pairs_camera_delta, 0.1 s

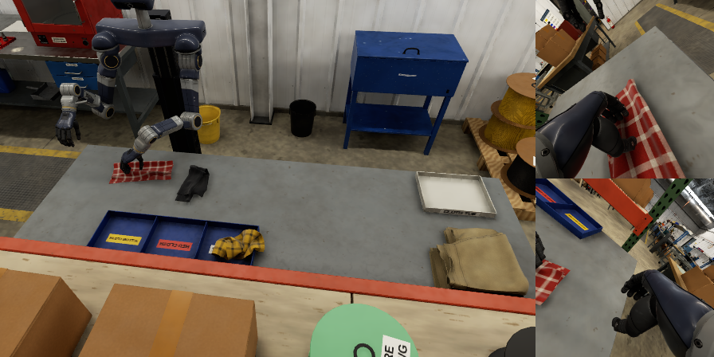R -915 -179 1664, 1 83 56, -8 56 -83, 50, tips 15 14 124, 21 79 126, 4 79 125, -13 80 122, -27 81 110. L -655 -52 1728, -1 72 70, 100 -6 7, 40, tips 15 -19 124, 21 -74 125, 4 -74 125, -12 -75 122, -28 -77 109. Base. Camera 1183, -2 -71 -70

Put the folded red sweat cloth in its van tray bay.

R: grip=+1 thumb thumb_x=+0 thumb_y=+0 thumb_z=+0 index index_x=+0 index_y=+0 index_z=+0 middle middle_x=+0 middle_y=+0 middle_z=+0 ring ring_x=+0 ring_y=+0 ring_z=+0 little little_x=+0 little_y=+0 little_z=+0 | L: position x=+0 y=+5 z=+6 grip=-1 thumb thumb_x=+0 thumb_y=+0 thumb_z=+0 index index_x=+0 index_y=+0 index_z=+0 middle middle_x=+0 middle_y=+0 middle_z=+0 ring ring_x=+0 ring_y=+0 ring_z=+0 little little_x=+0 little_y=+0 little_z=+0 | base forward=+0 left=+0 turn_left=+0.0
